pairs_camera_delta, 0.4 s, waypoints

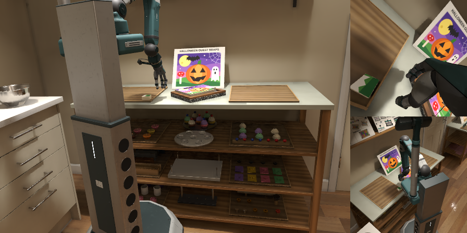R -89 -180 1621, 3 99 16, 42 -16 89, 55, tips 15 12 124, 21 82 125, 4 82 126. Base. Camera 402, -6 -95 -31

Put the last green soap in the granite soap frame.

position x=-76 y=+15 z=-1 rotation rx=-0.4 ry=-11.6 rz=-4.3 grip=+1 thumb thumb_x=+0 thumb_y=+0 thumb_z=+0 index index_x=+0 index_y=+0 index_z=+0 middle middle_x=+0 middle_y=+0 middle_z=+0 | base forward=+0 left=+0 turn_left=+0.0
